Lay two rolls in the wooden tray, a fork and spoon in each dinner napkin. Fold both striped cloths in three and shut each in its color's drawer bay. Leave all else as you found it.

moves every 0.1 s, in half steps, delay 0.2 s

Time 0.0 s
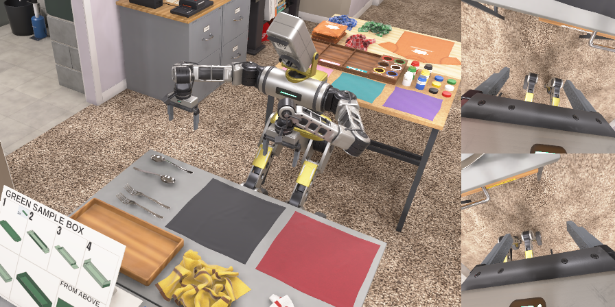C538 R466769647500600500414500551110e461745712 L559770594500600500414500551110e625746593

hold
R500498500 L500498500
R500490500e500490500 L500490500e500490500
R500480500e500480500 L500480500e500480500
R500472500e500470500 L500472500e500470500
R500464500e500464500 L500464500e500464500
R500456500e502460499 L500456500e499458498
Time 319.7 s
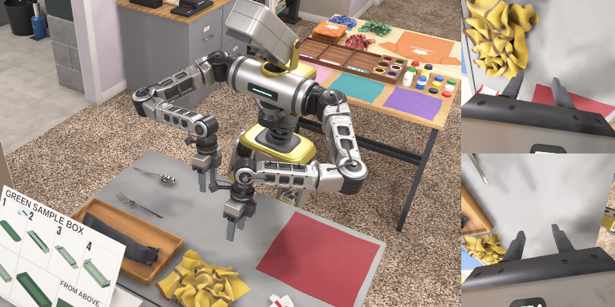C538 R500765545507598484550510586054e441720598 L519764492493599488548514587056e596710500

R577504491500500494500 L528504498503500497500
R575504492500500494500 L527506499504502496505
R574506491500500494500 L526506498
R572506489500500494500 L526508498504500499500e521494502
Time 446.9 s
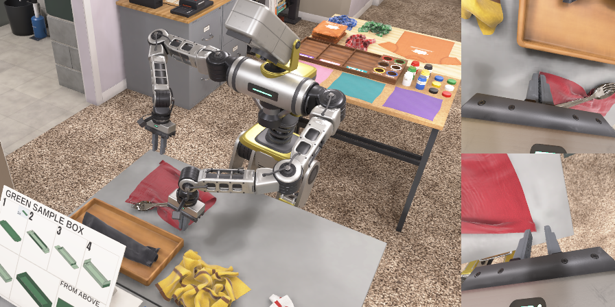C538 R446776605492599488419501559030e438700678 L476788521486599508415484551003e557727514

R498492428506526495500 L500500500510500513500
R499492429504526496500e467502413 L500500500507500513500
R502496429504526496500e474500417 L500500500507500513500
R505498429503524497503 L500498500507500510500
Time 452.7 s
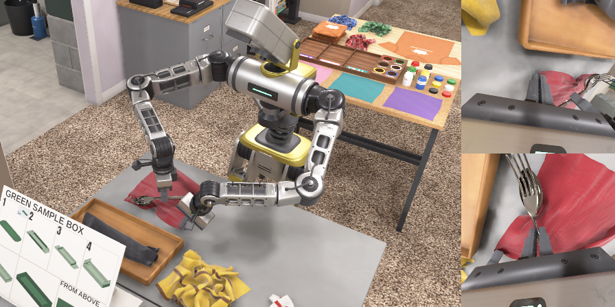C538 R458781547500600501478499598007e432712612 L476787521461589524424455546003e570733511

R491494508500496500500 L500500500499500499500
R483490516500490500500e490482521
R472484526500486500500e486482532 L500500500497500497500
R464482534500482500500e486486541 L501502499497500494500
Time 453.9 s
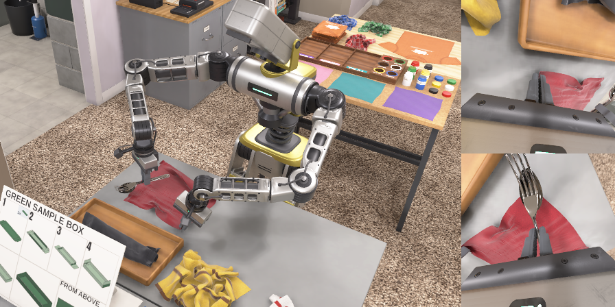C538 R439777566500600500442500582007e427707635 L476787521472595517419467549003e564730512

R458502540501474501500 L500500500492500486500
R459502541501472501500 L499500501491500484500
R459504541500470500500 L500502500489500483500
R461510537500472500500 L500502500486500480500
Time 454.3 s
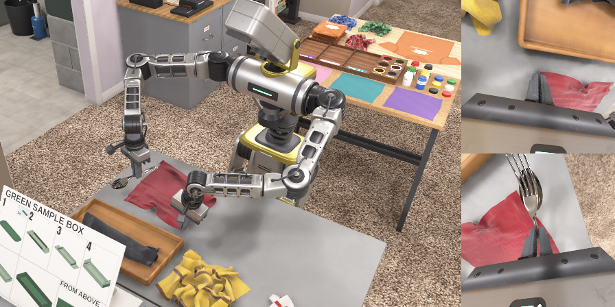C538 R429778575500600501427499568007e427705644 L476787521482598511416479550003e558728514

R467524532500476500500 L501502501487500477500
R475536526500480500500 L500500500488500478500
R487536515 L500502500492500486500
R497528503
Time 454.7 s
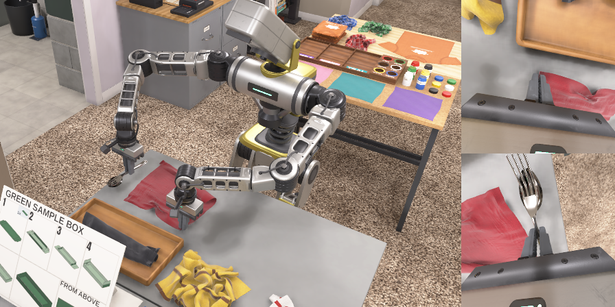C538 R422783582500600501415500553007e428706650 L476788521498600501414498551003e549724518

R501516499
hold
R500500500500498500500
hold
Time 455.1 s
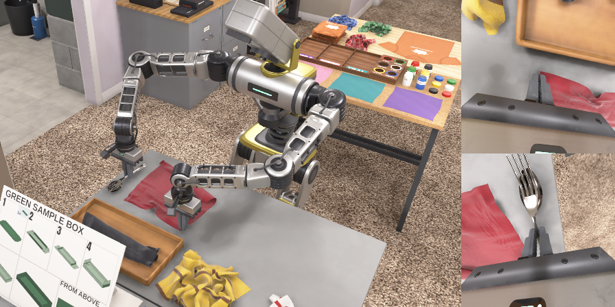C538 R422787582500600501415500552007e428707650 L476788521501600500414501551003e547724519

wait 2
R500500500
R500502500
R500506500
R500508500
R500506500
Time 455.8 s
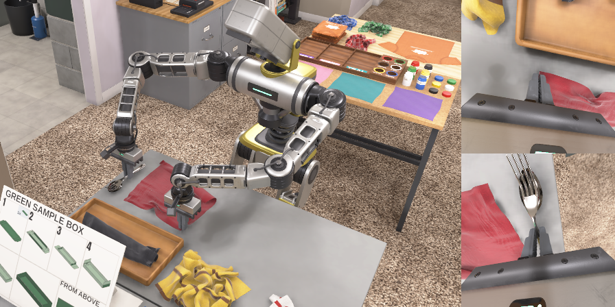C538 R422787582500600501414500551007e428708649 L476788521501600500414500551003e548724519

hold
R500502500
R500500500
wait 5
R500500500500500500515
R500500500500500500504
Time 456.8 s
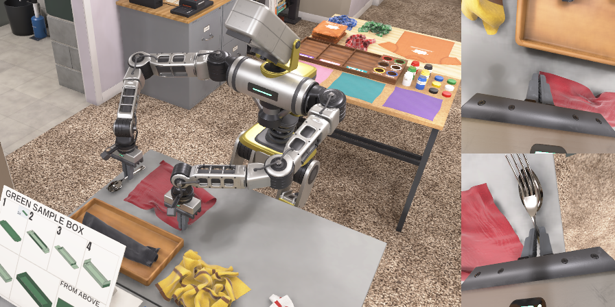C538 R422788582500600501414500551007e428708649 L476788521501600500414500551003e548724519

R500500500500500500510
hold
hold
hold
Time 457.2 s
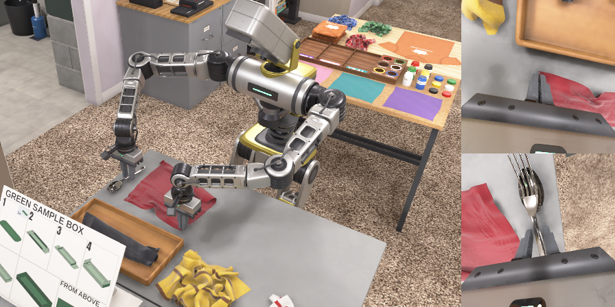C538 R422788582500600501414500551022e428708649 L476788521501600500414500551003e548724519

hold
hold
R500486500
R500470500
R502454496
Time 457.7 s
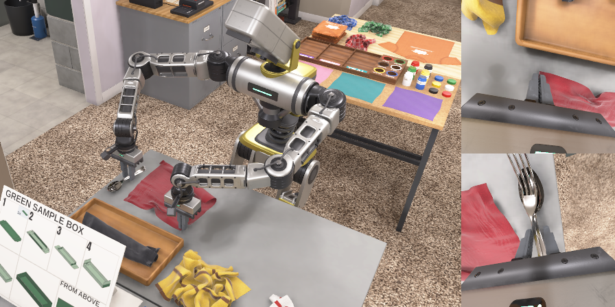C538 R422787582500600501414500551022e428708650 L476788521501600500414500551003e548724519

R503448489500500500504
R508460468
R514480445
R517492434
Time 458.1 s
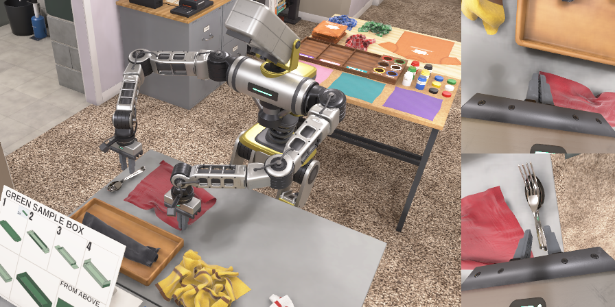C538 R422777579500600500414500551026e427705649 L476788521501600500414500551003e548724519

R517496434
R516504435
R515514437500500500505
R512528442
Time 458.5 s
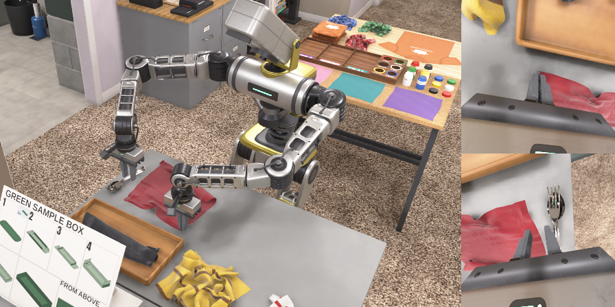C538 R426777564500600501414500551026e427707635 L476788521501600500414501551003e548724519

R510536452
R506538472499500501497
R502532487
R499520499
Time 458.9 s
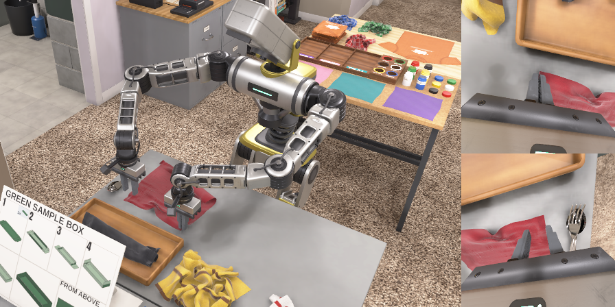C538 R428784554500600501414500551028e429711624 L476788521501600500414500551003e548724519

R500506500500500500500
hold
R500500500
hold
hold
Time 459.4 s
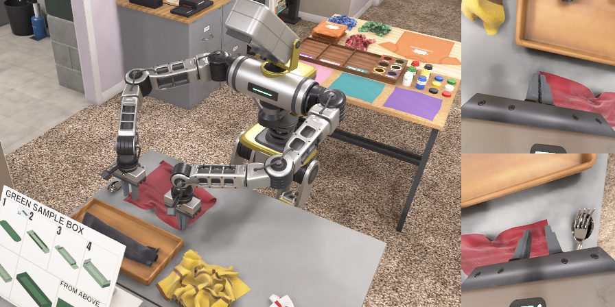C538 R428786554500600501414499551028e429712623 L476788521501600500414500551003e548724519

R497500503
R494502503
R491504505
R490506507
R493510504
R496514501
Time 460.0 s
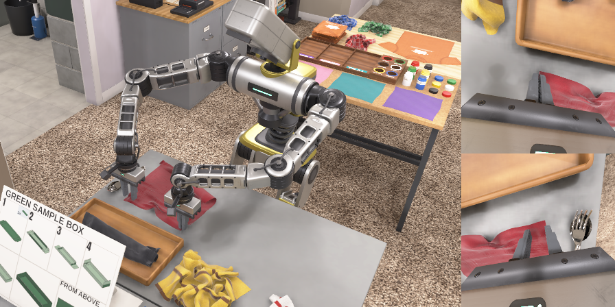C538 R427787555500600501414499551028e429712624 L476788521501600500414500551003e548724519

R499512499
R499508499
hold
hold
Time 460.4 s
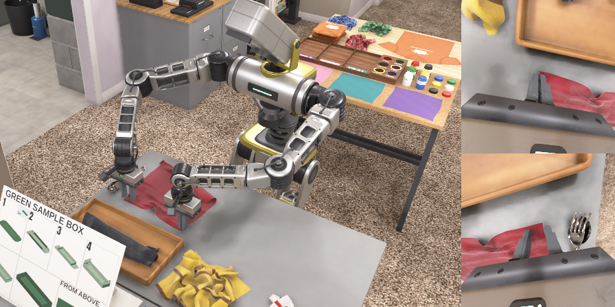C538 R426789555500600501414499551028e429713624 L476788521501600500414500551003e548724519

hold
R500502500
R500504500
R500506500
R500508500
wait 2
R501508501500500500495
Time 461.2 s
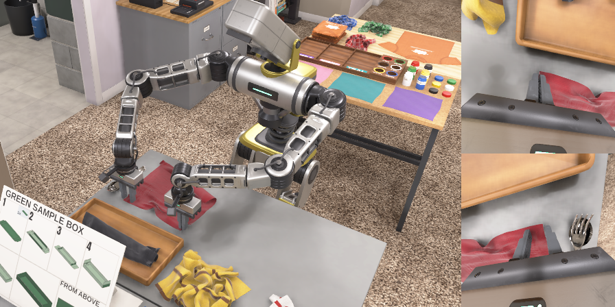C538 R426790555500600500414500551028e429713624 L476788521501600500414500551003e548724519

hold
hold
hold
R501508501503500500494
hold
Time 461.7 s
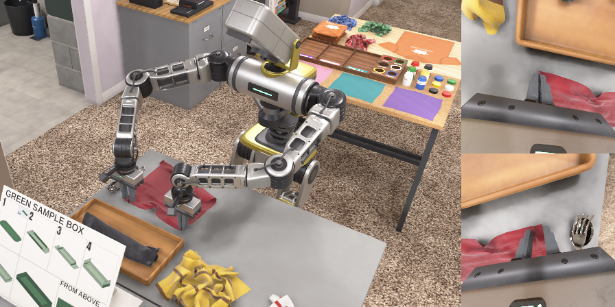C538 R426790555500600499414500551023e429713624 L476788521501600500414500551003e548724519

R501508501
hold
R501506501500500500496
hold
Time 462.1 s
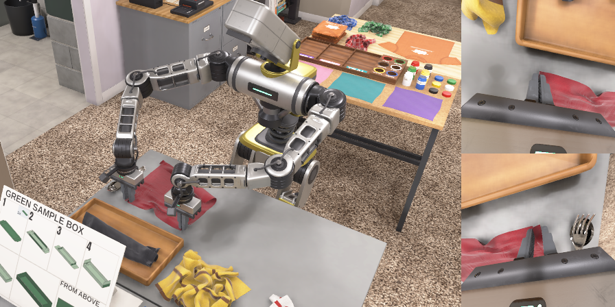C538 R426790555500600500414500551017e429713623 L476788521501600500414500551003e548724519

R501508501
hold
R501508501503500500497
hold
R501508501
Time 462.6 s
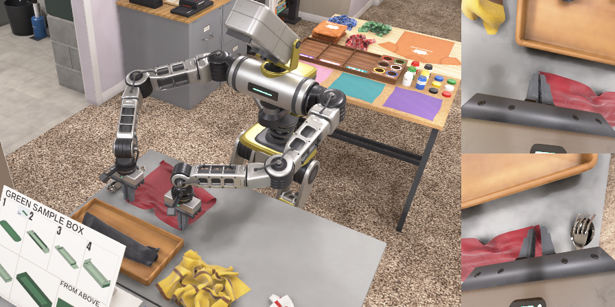C538 R427790554500600500414500551010e429714623 L476788521501600500414500551003e548724519

hold
R501506501500500500497
hold
R501508501
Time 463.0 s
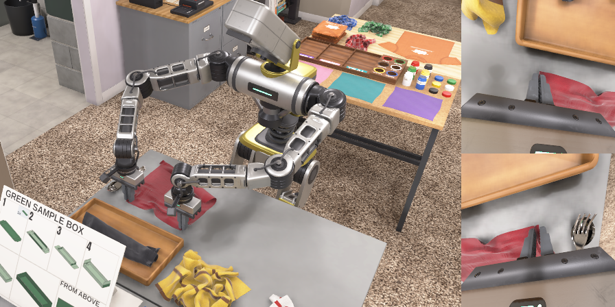C538 R427790554500600500414500551007e429714623 L476788521501600500414500551003e548724519

hold
hold
R503508500
hold
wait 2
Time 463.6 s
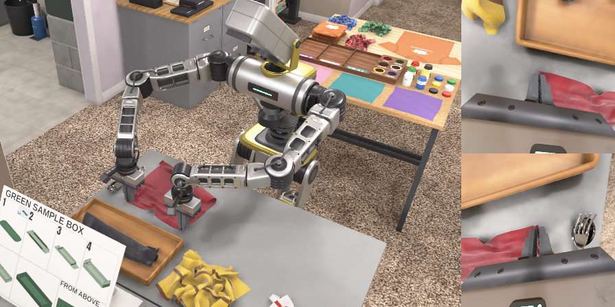C538 R427790554499600500414500551007e429714623 L476788521501600500414500551003e548724519

hold
R501506501
hold
R501508501
hold
hold
hold
hold
hold
hold
R501506501
hold
R501508501
hold
hold
hold
hold
hold
hold
hold
hold
R501506501
hold
R501508501
hold
hold
hold
hold
hold
hold
hold
hold
R501506501
hold
R501508501
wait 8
R501506501
hold
R501508501
hold
hold
hold
hold
hold
R501494501 L501490501499500501500
R501476501499500501500 L504476502497500503500
R501454499494500503495 L506460500494500503500
R503438497493500504500 L508450500493500504500
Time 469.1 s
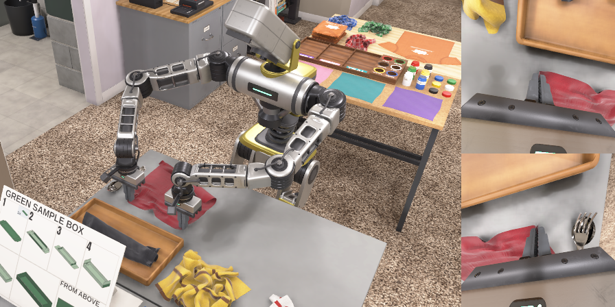C538 R427787554499600500414499551003e429713624 L477785521499600499414500551003e549723518

R503434497493500504500 L508446500493500504500
R502434496493500504500 L509442497491500505500
R500434494491500505500 L507440496491500505500
R500434494491500505500 L507438493490500504500
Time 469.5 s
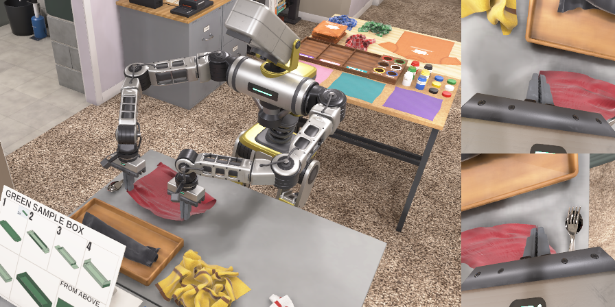C538 R428773554496600494414500551002e427707628 L478774521496600493414500552003e552719513

R500436494490500507500 L507438493489500505500e510466485
R502436493489500505500 L506436495490500507500e510462485
R502436490489500505500 L507434493489500505500
R502438490490500507500 L506434492487500507500
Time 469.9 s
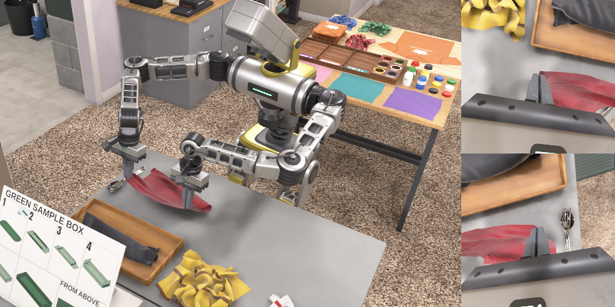C538 R428759552491599486414500551002e427702632 L480760520491598485414500551003e554711510

R500438492488500508500 L506436492487500507500
R500438492488500508500 L507436490490500507500
R500438492488500508500 L506434492490500507500
R500434489487500507500 L504434493489500505500
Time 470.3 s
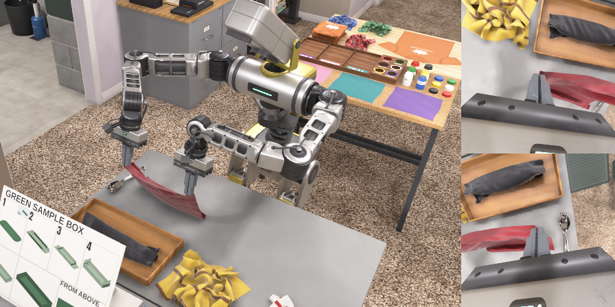C538 R428745550486596477414499551002e426698634 L482745518486596476414500551003e556704508

R499434490489500505500 L503434492489500505500
R499436490490500507500 L503436489487500507500
R502436487488500508500e501474499 L503436489488500508500e509460497
R500436486488500508500 L503436489490500507500e510446499
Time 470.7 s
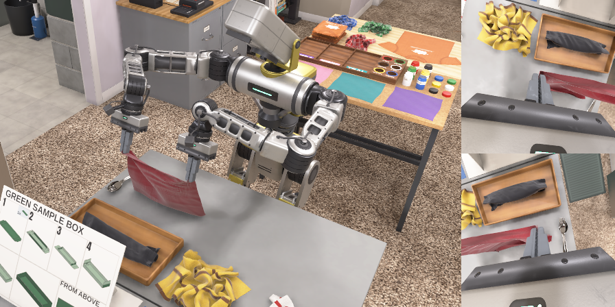C538 R428730548481593469414500551002e426694635 L482730516481593467414501552003e557697507

R500436486489500505500 L502436487489500505500e510442502
R499438487489500505500 L500438486489500505500e508452503
R497450489491500505500 L500448489491500505500
R499464490493500504500 L500464492493500504500
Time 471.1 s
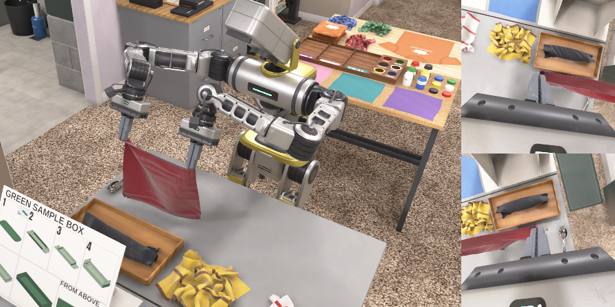C538 R428716545476589461414500551002e427689634 L483716513476588460414501552003e560686507

R499482496 L499482496
R499494499499500501500
L500500500
hold
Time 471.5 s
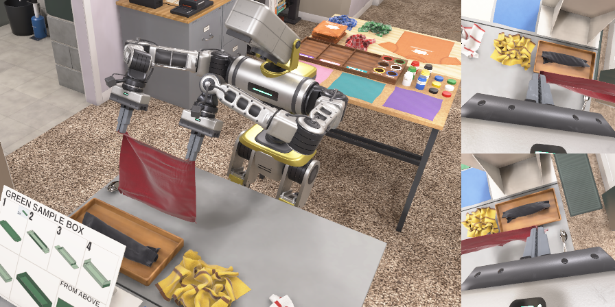C538 R428711544474587458414500551002e427687634 L483711512475587457414501552003e560683508

hold
hold
hold
hold
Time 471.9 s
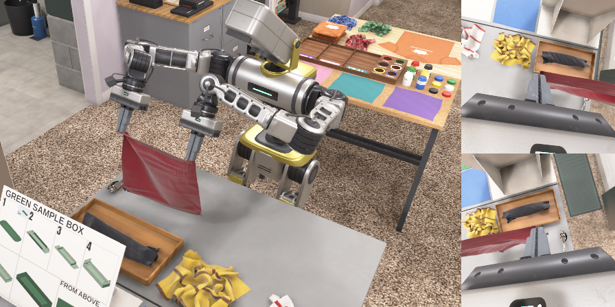C538 R428711544474587458414500551002e427687633 L483711512475587457414501552003e560683508

hold
hold
hold
hold
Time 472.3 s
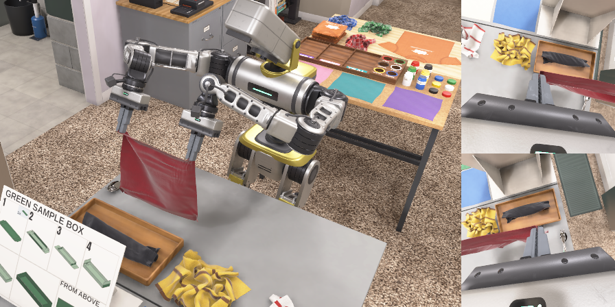C538 R428711544474587458414500551002e427687633 L483711512475587457414501552003e560683508

hold
hold
hold
R499510501 L501510499
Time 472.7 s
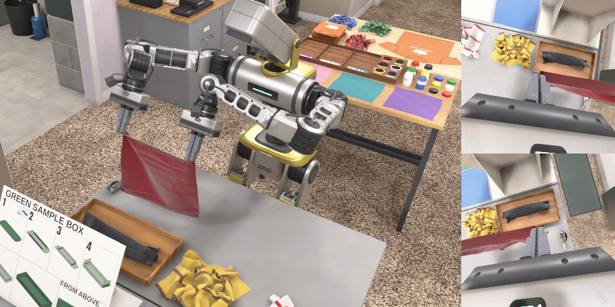C538 R428711544474587458414500551002e427687633 L483711512475587457414501552003e560683508

R497522503 L504522499
R497534506 L504536499
R498542510 L507542502
R505544517 L511542512
